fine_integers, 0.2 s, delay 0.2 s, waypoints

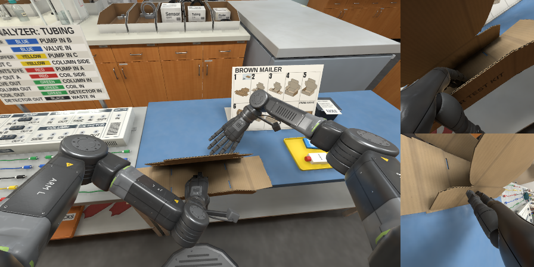R 536 -152 846, 30 17 -94, -66 74 -8, 31, tips 57 104 74, 32 145 95, 5 153 102, -18 145 98, -40 121 88. L 320 -34 806, 17 -14 -97, -98 4 -18, 96, tips 15 13 123, 21 -106 124, 3 -108 124, -12 -107 122, -28 -103 103. Base. Head -3 46. Camera 85 -5 1398, 67 -3 -74, -5 -100 0
53565,-15206,84621,-10108,26025,665,3056,5665,10352,7436,3223,14508,9473,456,15307,10195,-1774,14480,9758,-3955,12073,8806,32038,-3434,80641,-21294,22498,-3489,9600,1510,1251,12280,2115,-10562,12394,338,-10835,12437,-1233,-10652,12199,-2798,-10293,10305,0,0,0,-496,8010

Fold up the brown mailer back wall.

53492,-15390,84293,-10235,25973,523,3089,5591,10348,7437,3223,14379,9575,463,15310,10190,-1769,14493,9743,-4010,12289,8510,32010,-3275,79656,-21532,22720,-3208,9600,1489,1161,12300,2110,-10566,12391,355,-10372,12660,-1227,-10609,12201,-2829,-10344,10235,41,2,0,-521,7996
